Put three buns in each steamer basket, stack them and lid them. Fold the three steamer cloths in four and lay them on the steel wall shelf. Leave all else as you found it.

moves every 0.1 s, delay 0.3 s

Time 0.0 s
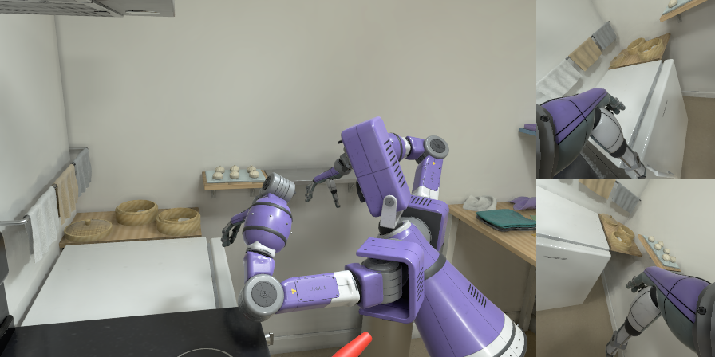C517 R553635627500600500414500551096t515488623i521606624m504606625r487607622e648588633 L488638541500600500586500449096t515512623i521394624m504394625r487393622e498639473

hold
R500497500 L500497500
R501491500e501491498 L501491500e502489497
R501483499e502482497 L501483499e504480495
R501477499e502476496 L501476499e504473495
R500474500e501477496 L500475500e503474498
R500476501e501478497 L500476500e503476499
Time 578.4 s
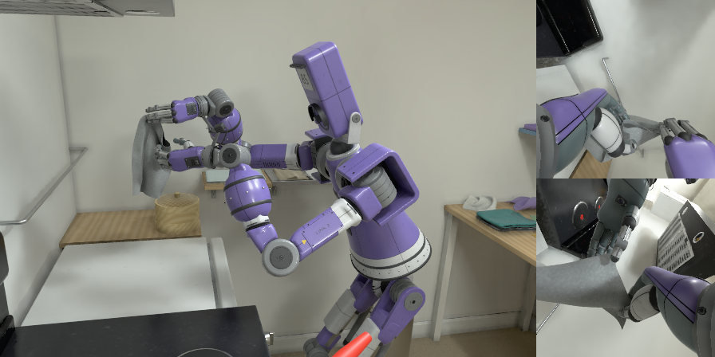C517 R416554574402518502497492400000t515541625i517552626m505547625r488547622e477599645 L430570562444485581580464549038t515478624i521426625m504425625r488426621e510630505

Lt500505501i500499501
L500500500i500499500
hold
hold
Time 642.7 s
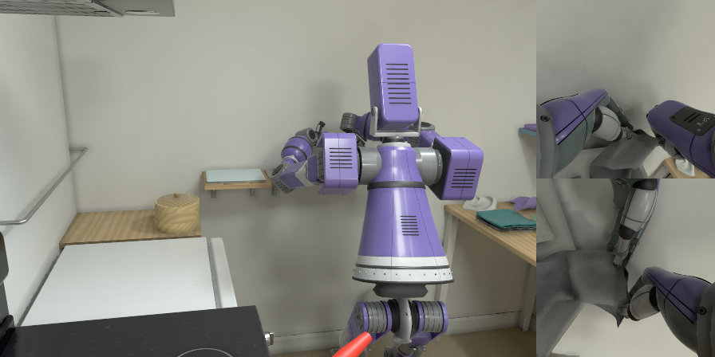C517 R610606742569565531469487594000t519544624i516554626m505542623r488547622e650580667 L587606745590542512507513401000t513458625i521449626m503448626r488453622e520620650

R502509499505496501500 L500508497502499501500
R503512498506496501500 L501511495502498501500
R502512497507495501500 L501513494503498502500
R501513495508494501500 L502512492504498502500
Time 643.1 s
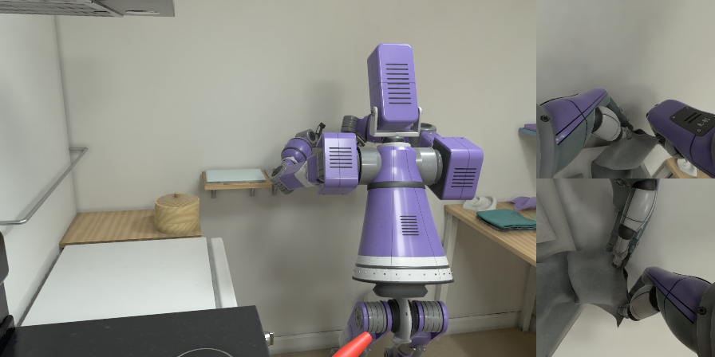C517 R610609742568564537466483593000t519544624i516554626m505542623r488547622e653582667 L587609744589543514508515402000t513458625i521449626m503448626r488453622e520622649

R502512493508494500500 L502512490504498502500
R502512492508495500500 L502510489504498502500
R502513491508495500500 L502511488504498502500e492508490
R502512492508495500500 L502511488504498502500
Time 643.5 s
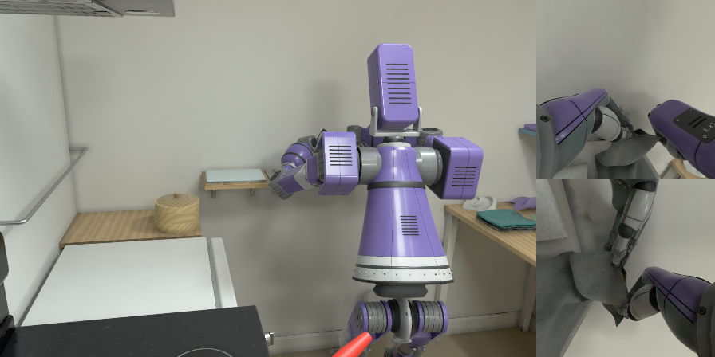C517 R611613741564561547460473588000t519544624i516554626m505542623r488547622e658585667 L588613742588544518510520403000t513458625i521449626m503448626r488453622e518625646

R502512493508496500500 L501512488504498503500
R502513493508496500500e509507498 L502512488504498503500
R502513493508496500500 L501512489504498502500
R501514493508496500500 L502512490504498502500
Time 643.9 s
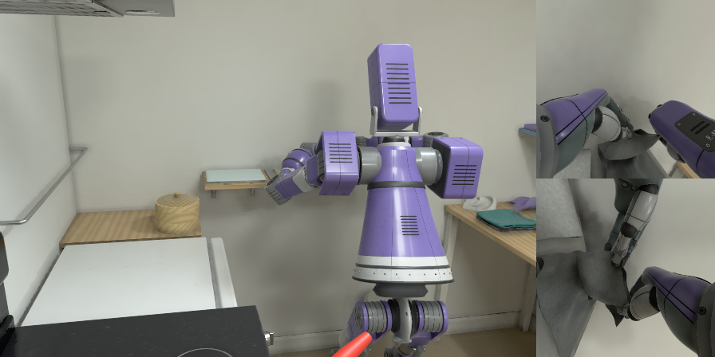C517 R612618738560555558454463581000t519544624i516554626m505542623r488547622e665589666 L589618737586546523513526404000t513458625i521449626m503448626r488453622e515629642

R501514494507497500500 L502511492505498503500
R501512495507497500500 L502510493505499503500
R501510495506498501500 L501510493504499503500
R501507496504498501500 L500508495
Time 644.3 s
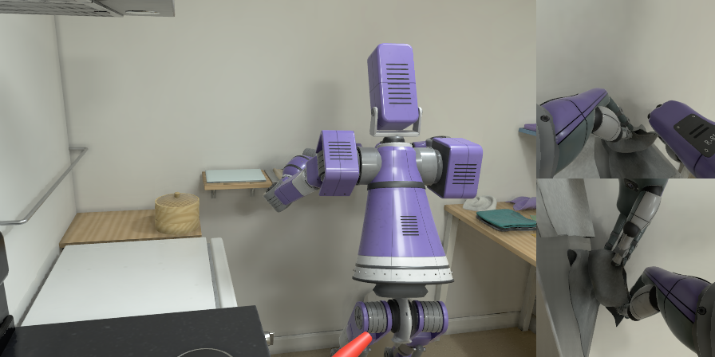C517 R612623735556548567450454574000t519544624i516554626m505542623r488547622e669593665 L589623733583548529514532406000t513458625i521449626m503448626r488453622e514634637

R500506497503499500500 L501505496502499501500
hold
R500502499501500500500
L500500500
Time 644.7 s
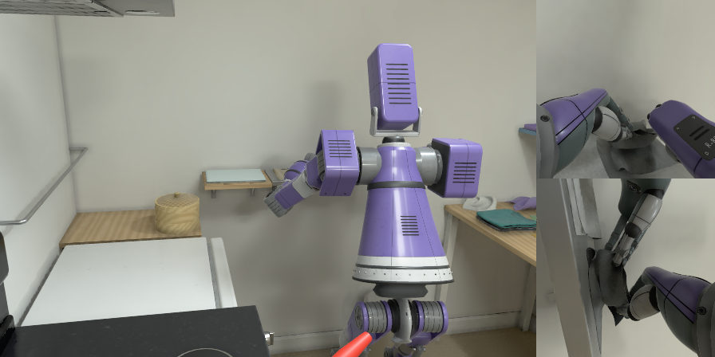C517 R613626734553544573449448569000t519544624i516554626m505542623r488547622e670597665 L590626731581549532515537408000t513458625i521449626m503448626r488453622e515638634

hold
hold
hold
hold
hold
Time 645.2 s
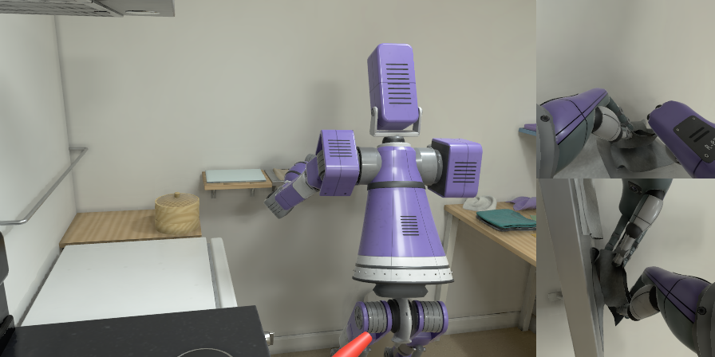C517 R613627734553543573449448568000t519544624i516554626m505542623r488547622e671598664 L590627730580549533515538409000t513458625i521449626m503448626r488453622e515639633

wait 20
R500501499 L500500499
R501501498t498516493i503485494m500502500r500502500 L500501498t504481492i499512495m502506497r500499500
R501501497t497503498i504495498m499511503r500507500 L500502498t503495498i500501499m501499499r500493500
R500501498t496488500i504508499m499523505r500514500 L500501498t502511500i499488500m501489500r500485500
Rt494480500i503515499m499522502r500518501 L500501498t502518500i499481500m500483500r500482501
R499500499t495492501i502505500m500503500r500502500 Lt502507500i499493500m500499500r500498500
R500498498t498498500i501501500m500499499r500501500 L500499499t501501500i500499500m500501500r500499500
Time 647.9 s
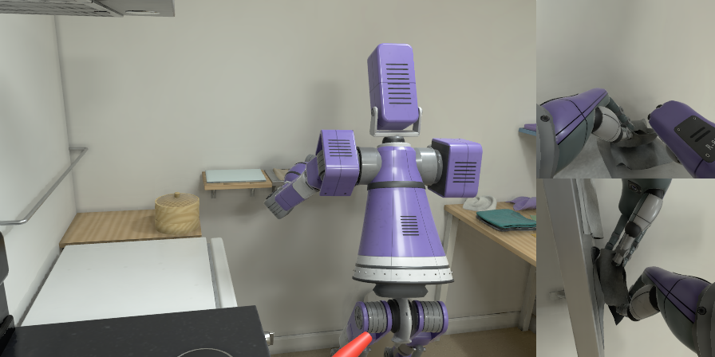C517 R613627733553543573449447568000t520543624i519555626m505548624r488551622e671598664 L590627730580549533515538409000t513459625i522448626m504446626r488449622e515639633

R500496497t500499500i500501500m500502500r500503499 L499496498t500500499i500500499m500500499r500497499
R501493496t501492500i499508500m500512500r500512499 L499492496t500508500i500492500m500490500r500489500
R501490495t501499500i500501500m500502500r500503500e502492500 L499490495t500501500i500499500m500498500r500498500
R501487494t500496500i500503500m500504500r500504500e502490500 L499487493t500504500i500496500m500496500r500496500
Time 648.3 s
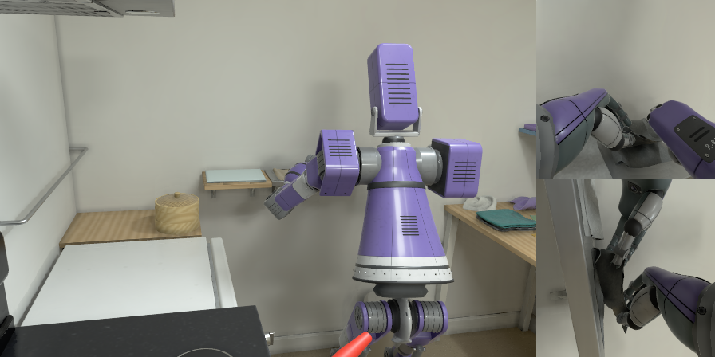C517 R613627732553543573449448568014t514532625i522562626m504559626r488559622e671598664 L590627729581549533515537408014t515468625i521438626m504440626r487440622e515639633

R500486493t500499500 L498485493t500502500
R501485493t500492500i500508500m500508500r500508500 L497484492t500509500i500491500m500491500r500491500
R502486493499500501500t500499500i500501500m500501500r500501500 L497485492t500502500i500498500m500498500r500498500
R503488494496500503500t500495500i500505500m500505500r500505500 L498488494498500501500t500506500i500495500m500495500r500495500
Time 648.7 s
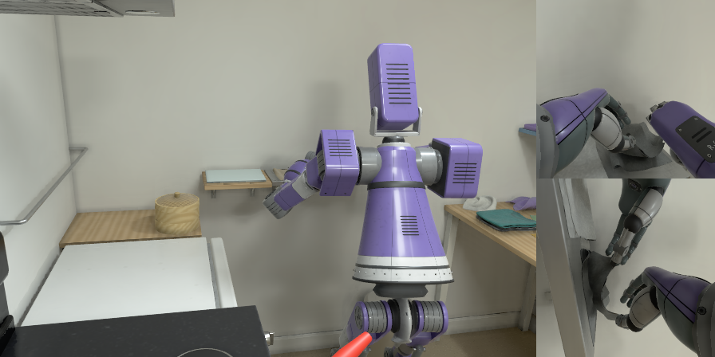C517 R613623730553543573449447568025t515527625i521566626m504567626r487567622e672595664 L589622726580549533515538409024t515473624i521433625m504433625r487433622e514639632

R504490496493499505500t500499500i500501500m500501500r500501500 L498491495497499503500t500502500i500499500m500499500r500499500
R504491497492499506500t500495500i500505500m500505500r500505500 L498492496496499504500t500504500i500496500m500496500r500496500
R505492498492499507500t500499500i500501500m500501500r500501500 L498493496496499504500t500502500i500498500m500498500r500498500
R504493497491499507500t500496500i500503500m500503500r500503500 L498493496496499503500t500503500i500497500m500497500r500497500
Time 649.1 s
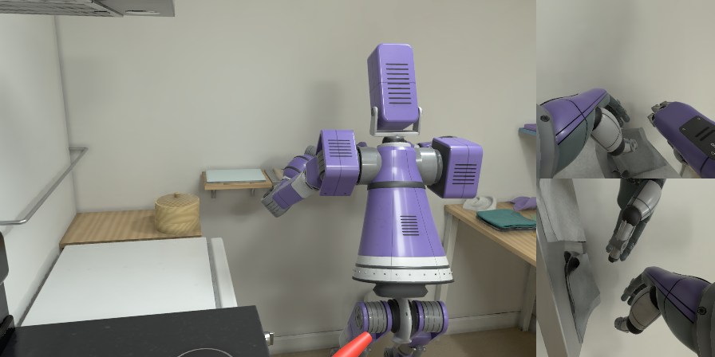C517 R614617727552547572450449570035t515522625i521572626m504572626r487572622e674592664 L588617724580550533515536408036t515479624i521427625m504427625r487427622e512637633

R505492497491499507500t500499500i500501500m500501500r500501500e511491495 L498493495496499503500
R504492497492498507500t500497500i500502500m500502500r500503500e510490495 L499492495496499503500
R504491498492499507500t500499500r500501500 L498492495496499504500t500502500i500499500m500499500r500499500
R504493498491499507500t500498500i500502500m500502500r500502500 L498492496495499504500t500501500r500499500
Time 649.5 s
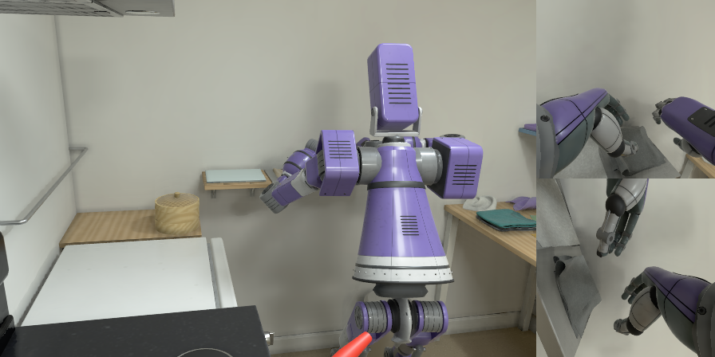C517 R616615726546560566453453575041t515519625i521575626m504575626r487575622e679590662 L587614722577556531515532406043t515482624i521424625m504424625r487424622e511634634

R504492498491499507500 L498492496496499503500t500502500i500499500m500499500r500498500
R504493498491498507500t500498500i500502500 L499493496496499503500t500501500i500499500
R505493498492499507500m500501500r500501500 L498493496496499503500t500501500i500498500m500498500
R505493498492499507500r500501500 L498493496496499504500
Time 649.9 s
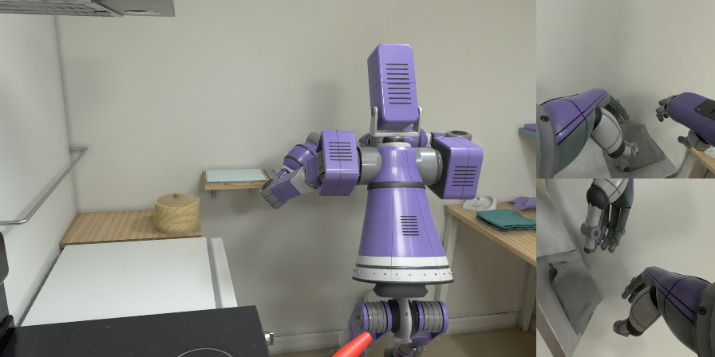C517 R617612725538572558456459580045t515517625i521577626m504577626r487577622e683587660 L587611720573562528515526405045t515484624i521423625m504423625r487422622e510631637

R505492498492499507500t500499500i500501500m500502500r500502500 L498493496496499504500t500501500r500499500
R504493498492499506500t500499500 L499494497496499503500
R503495498493499505500r500501500 L499494497497499502500
R502496499495499504500 L499495498498499502500
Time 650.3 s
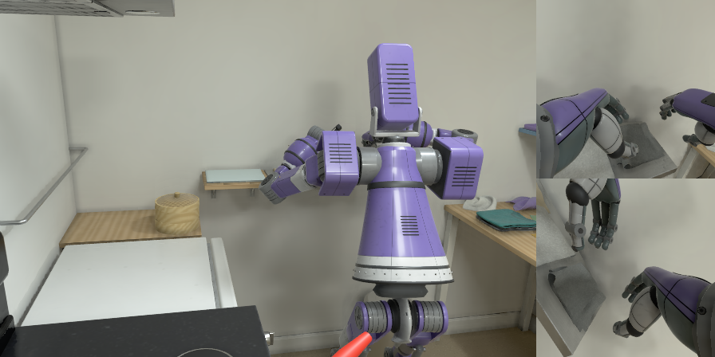C517 R619609723530582550458465584047t515516625i521578626m504578626r487579622e687585658 L586608718570566526516521404048t515484624i521421625m503421625r487421622e510627639

R502497499497500503500
L500498500499500501500
hold
hold
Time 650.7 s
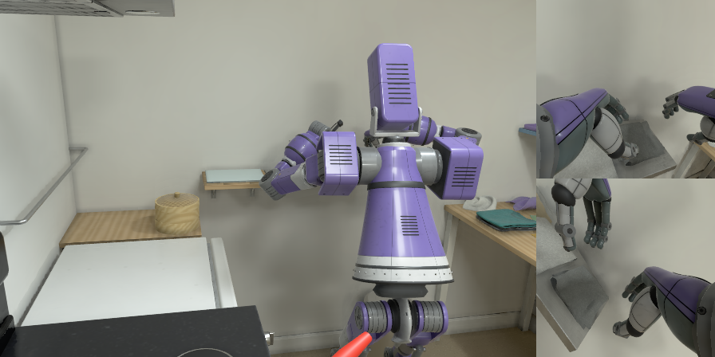C517 R620607722524588542459470586049t515515625i521579626m504579626r487580622e689584657 L585606717568569524516518403049t515485624i521421625m503421625r487420622e510624642

hold
Rt505502500i500504500
Rt529515499i501522498m500512501r500505501
Rt550538486i503540490m500535500r499517500
Rt549558469i504549480m500556489r497540494
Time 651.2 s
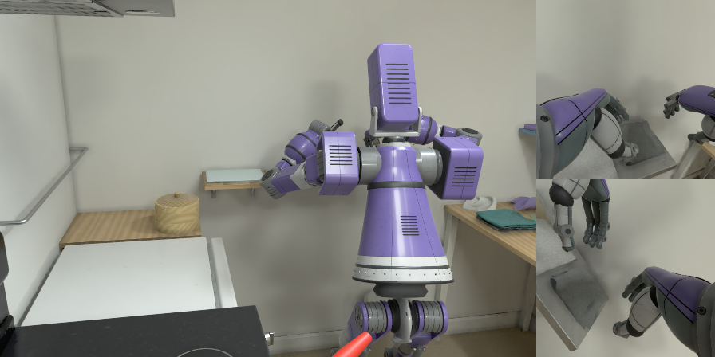C517 R620607722523588541460470586049t515515625i521579626m504579626r487580622e689584657 L585606717567570524516517403049t515485624i521421625m503421625r487420622e510623642

Rt521567456i504539478m501557477r496550483
Rt491555462i503524481m501538477r497541480
Rt484532477
Rt493510492i499501499m500503496
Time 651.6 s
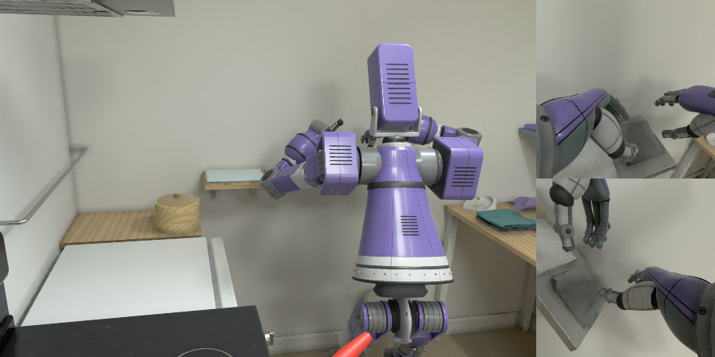C517 R620607722523588541460470586051t571560605i525626613m504626622r485609620e689584657 L585606717567570524516517403049t515485624i521421625m503421625r487420622e510623642

Rt498494505i493478518m499478516r500493506
Rt494479513i490444529m499430520r502455518
Rt482465513i493419522m501401487r505413499
Rt470456502i498429506m502420458r506414461
